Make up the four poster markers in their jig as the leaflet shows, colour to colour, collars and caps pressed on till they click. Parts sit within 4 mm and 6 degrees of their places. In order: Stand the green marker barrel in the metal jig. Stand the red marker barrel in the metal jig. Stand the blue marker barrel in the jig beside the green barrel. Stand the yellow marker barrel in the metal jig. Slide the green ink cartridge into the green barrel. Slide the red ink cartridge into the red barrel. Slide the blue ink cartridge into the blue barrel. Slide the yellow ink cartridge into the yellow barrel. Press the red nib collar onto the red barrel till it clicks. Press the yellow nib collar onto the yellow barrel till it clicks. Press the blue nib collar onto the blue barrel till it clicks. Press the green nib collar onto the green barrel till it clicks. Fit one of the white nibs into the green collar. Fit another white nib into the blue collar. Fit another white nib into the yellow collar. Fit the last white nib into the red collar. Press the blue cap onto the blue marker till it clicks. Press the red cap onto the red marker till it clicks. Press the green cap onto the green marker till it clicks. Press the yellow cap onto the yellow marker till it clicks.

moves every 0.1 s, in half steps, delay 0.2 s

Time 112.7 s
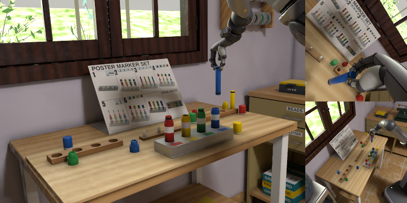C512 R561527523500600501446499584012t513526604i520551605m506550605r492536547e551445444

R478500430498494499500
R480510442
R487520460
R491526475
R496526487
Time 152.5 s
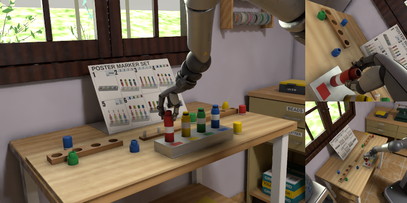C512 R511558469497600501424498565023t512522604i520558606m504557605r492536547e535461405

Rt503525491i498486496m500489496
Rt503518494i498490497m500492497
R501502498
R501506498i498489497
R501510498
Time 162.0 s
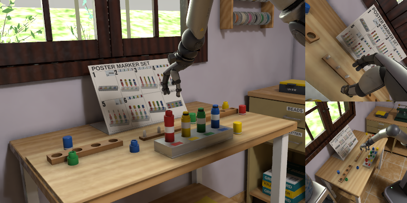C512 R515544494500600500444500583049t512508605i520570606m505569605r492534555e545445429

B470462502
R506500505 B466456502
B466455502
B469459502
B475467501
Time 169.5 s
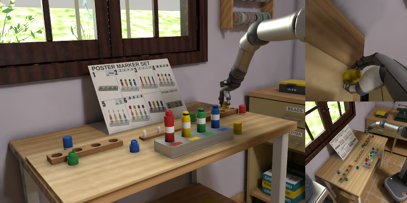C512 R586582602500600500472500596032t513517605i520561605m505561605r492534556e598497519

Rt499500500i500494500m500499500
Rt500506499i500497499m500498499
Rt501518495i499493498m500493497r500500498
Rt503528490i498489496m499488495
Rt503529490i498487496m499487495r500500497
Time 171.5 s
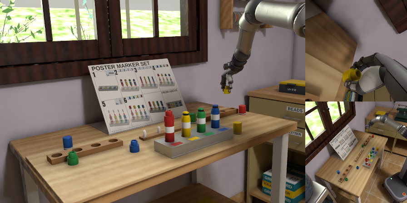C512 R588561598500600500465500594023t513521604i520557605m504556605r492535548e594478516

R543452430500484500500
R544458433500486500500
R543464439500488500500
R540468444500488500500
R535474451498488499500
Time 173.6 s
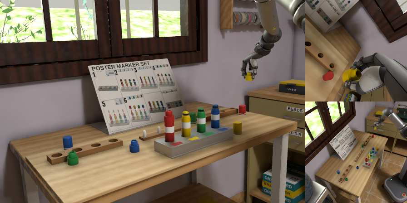C512 R603543569499600500446499584023t513521604i520557605m504556605r492536547e591451500

B540535501
B545538500
B548542500
B550544501
B550545501
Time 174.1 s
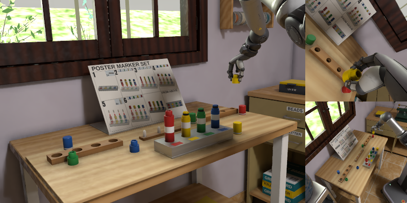C512 R583543550499600500446499584023t513521604i520557605m504556605r492536547e571451482

B551545500
B550544500
B548542501
B545540501
B542537500
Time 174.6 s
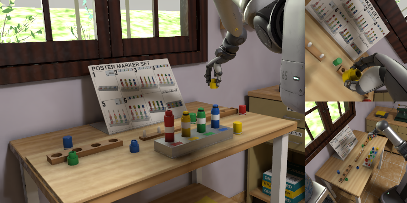C512 R555543525499600500446499584023t513521604i520557605m504556605r492536547e543452457

B538533500
B532528500
B526523500
B519517500
B513511501
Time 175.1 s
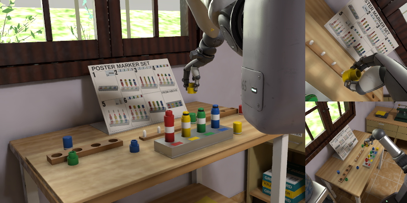C512 R532543505499600500446499584023t513521604i520557605m504556605r492536547e521452437

hold
Rt502527490i498484495m501488495
hold
hold
hold
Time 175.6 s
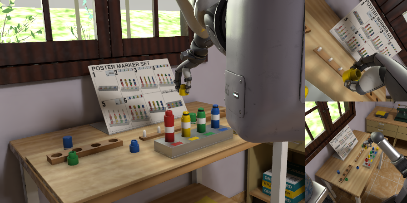C512 R526543500499600500446500584023t512521604i520557605m504556605r492536547e515452432

hold
hold
hold
R498498487
R494498472500498500500t504527490
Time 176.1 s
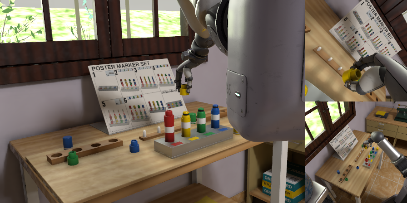C512 R526543500499600500446499584023t511521604i520556605m506557605r492536547e515452432

R492500455
R494502443500496500500
R496504430500496500500
R497506424500494500500
R497512428
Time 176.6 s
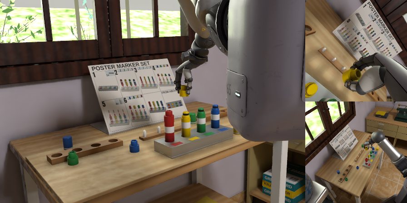C512 R526543494499600500445499583023t512521604i520557605m506557605r492536547e514449429

R498520440500494500500t505528490
R498530461
R498536478
R497532492498498499500
R496524498
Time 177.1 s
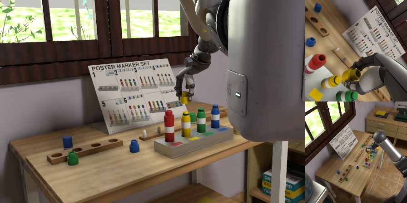C512 R525546481499600501442499581023t513520604i520557605m506557605r492536547e513446426

R498514499500498500500
hold
hold
hold
hold
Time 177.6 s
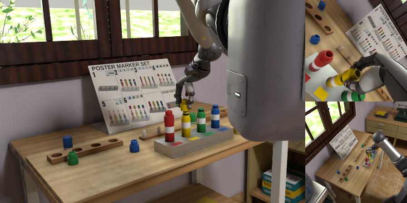C512 R525552480499600500441500581024t513520604i520557605m506556605r492536547e513449429

hold
hold
hold
R500498500
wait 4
R499502497502500501500
R501506498504500500500
R501508498
R501510498
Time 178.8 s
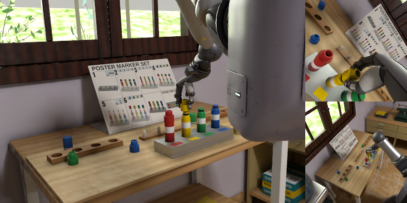C512 R525552480499600501441499581024t513520604i520557605m506556605r492536547e513449429

R501510498
R499510497
R498510499
R498510499
R499508497
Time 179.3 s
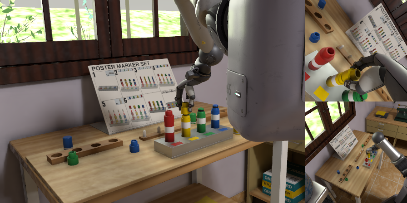C512 R525554481499600502441498581024t513520604i520557605m506556605r492536547e514450430

R499506497
R499506497
R498506499
hold
R498504499
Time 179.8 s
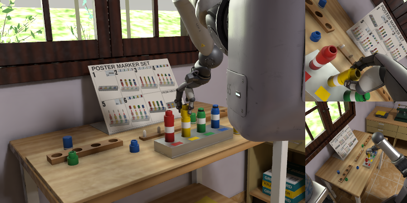C512 R525556480499600502441498581024t513520604i520557605m506556605r492536547e514452432

R499502497
R499502497
R499504497
R499504497
R499504497
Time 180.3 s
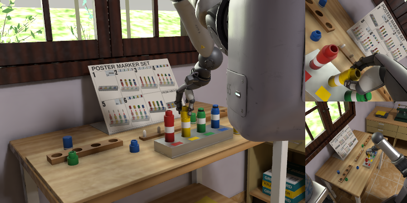C512 R525557481499600502441498581024t513520604i520557605m506556605r492536547e514453432

R499504497
R498506499
R500508500
R500510500
R500510500
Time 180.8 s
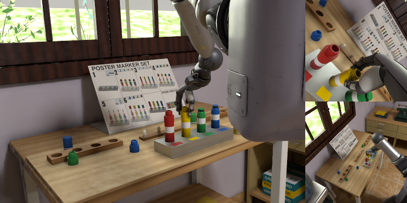C512 R525558480499600502441498581023t513520604i520557605m506556605r492536547e514453433

R498500499
hold
hold
hold
hold
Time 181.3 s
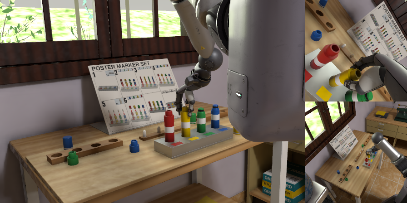C512 R525558480499600502441498581023t514520604i520557605m506556605r492536547e514453433

hold
R500500500
hold
R500498500
R501496498
R501494498
R501492498
R499490497
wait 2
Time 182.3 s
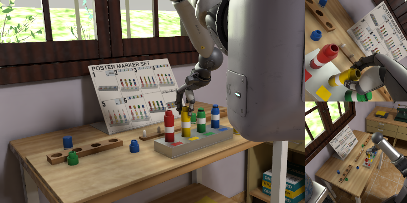C512 R525558481499600502441498581023t514520604i520557605m506556605r492536547e514453432

Ri497483494m499489496
hold
hold
hold
hold
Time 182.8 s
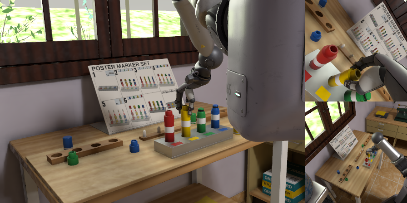C512 R525557480499600502441498581023t514520604i520557605m505556605r492536547e513452432

hold
R501500498
R501502498
R499504497
R498504499
R498504499
hold
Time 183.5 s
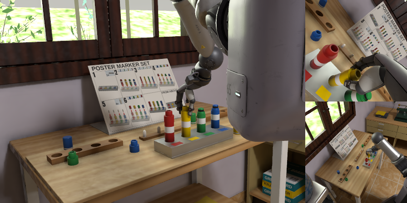C512 R525557480499600502441498581023t514520604i520557605m505556605r492536547e514453432

hold
Rt502524492i498486496m500491497
Rt501510498i499494499m500496499
Rt500499500i500501500m500501500
Rt500498500i500502500m500502500
Rt500497500i500503500m500503500
Rt500497500i500504500m500504500
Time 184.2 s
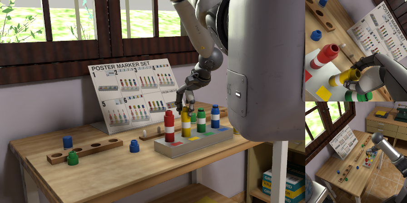C512 R525558480499600502441498581026t514518605i520558606m505557605r492536547e514453433

Rt500490500i500509500m500510500r500499503
Rt499491500i500509500m500510500r500498505
Rt499494500r500498505
Rr500499505
Rr500500504
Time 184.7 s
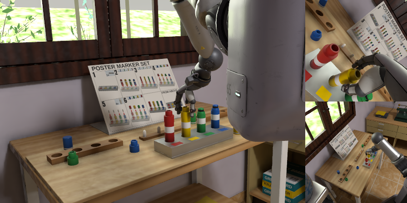C512 R525558481499600502441498581045t513509605i520568606m505568605r492534550e514453433

hold
hold
hold
R501486498
R502472496
R497452496
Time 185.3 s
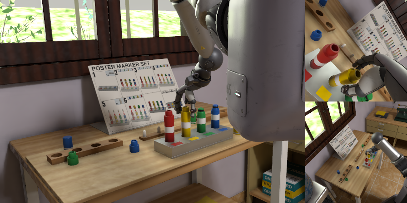C512 R525558481499600502441498581048t513509605i520569606m505569605r492534555e514453433

R490440497500502500500t500501500m500499500
R465444493500506500500t500505500i500498500m500497500
R438456490500510500500t500501500i500501500m500499500
R415474485500514500500i500499500
R403488483498514499500m500501500
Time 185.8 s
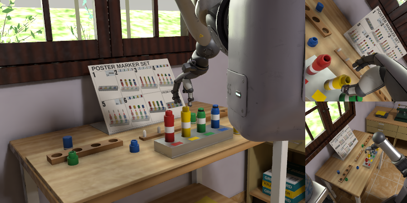C512 R523549480499600502442498581047t513510605i520569606m505569605r492534555e512447426

R397498482497514501500e462490455
R393502480499514502500e461496457
R393504480499514502500
R395510481500514500500
R403528483500514500500
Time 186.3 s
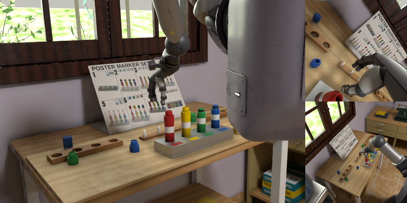C512 R503546477499600501451499587046t513510605i520568606m505568605r492534555e503444415

R417548486500512500500
R443570488497510501500
R470584493497510501500e443578506
R488584496e451580513
R498576499e461574514
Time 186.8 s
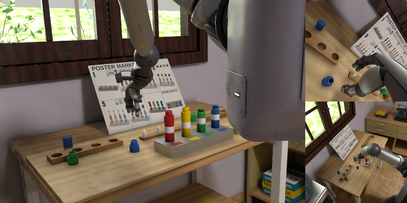C512 R483556474500600500460500592046t513510605i520568606m505568605r492534555e490451408

R500562500e471564512
R501552498502500501500e479554509
R501540498
R500528496
R499514497
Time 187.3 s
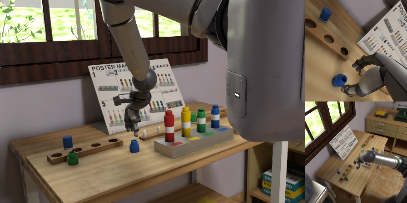C512 R482571474499600500462500593046t513510605i520568606m505568605r492534555e482466411

hold
R501500498
hold
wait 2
R502508496t500501500m500499500
R505520496
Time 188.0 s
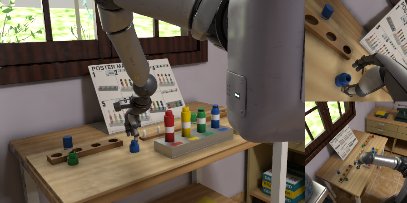C512 R482574474499600500462499593046t513510605i520568606m505568605r492534555e481470411

R504532497
R503538499e482550495
R503536499e483548493
R502528496
R502516496
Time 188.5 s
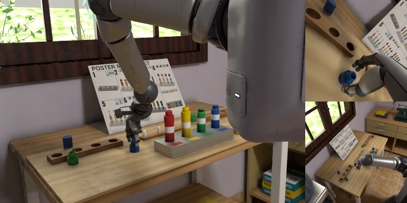C512 R482580473499600500462500593045t513510605i520568606m505568605r492534555e479476411

hold
hold
R501498498
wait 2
Rt500505500i500495500m500495500
hold
Ri500495500m500495500
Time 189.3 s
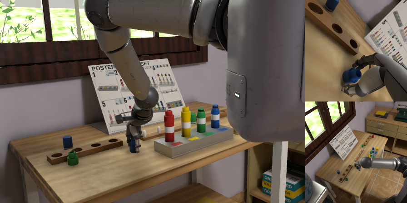C512 R482583473499600500462499593045t513510605i520568606m505568605r492534555e477481410

Rt500505500i500494500m500495500
Ri500494500m500495500
Rt500504500i500494500m500495500
Rt500505500i500494500m500495500
Rt500501500i500498500m500495500
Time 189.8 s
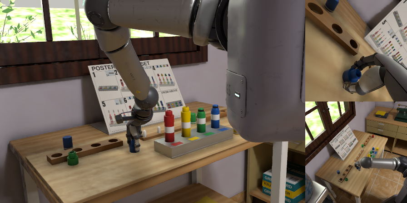C512 R482583473499600500462499593030t513517605i520560606m505560605r492534555e477480410

Ri500497500m500499500
Rt501512497i499493498m500496498r500500499
Rt502524493i499488496m500491496r500500498
Rt503531489i498485495m500487494
Rt503529490i498485495r500500498
